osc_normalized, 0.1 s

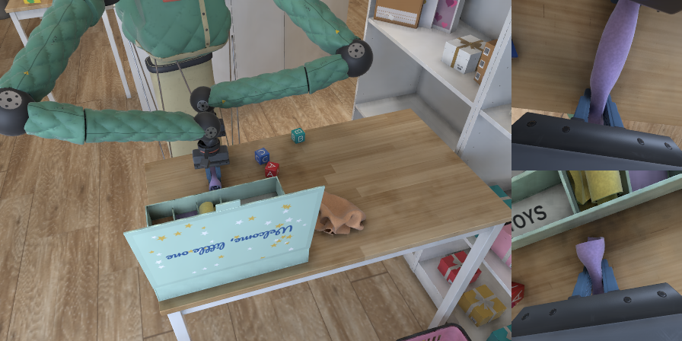R 561 -103 35, 11 -3 -99, -25 -97 0, 18. L 421 -63 35, 11 -3 -99, -24 -97 0, 21. Base. Camera 1492 -335 962, -67 28 -68, 42 91 -4

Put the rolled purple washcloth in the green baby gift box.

[0.007, -0.005, 0.068, 0.006, -0.016, 0.008, 0.70, 0.000, 0.000, 0.062, 0.000, 0.000, 0.000, 0.65, 0.000, 0.000, 0.000]
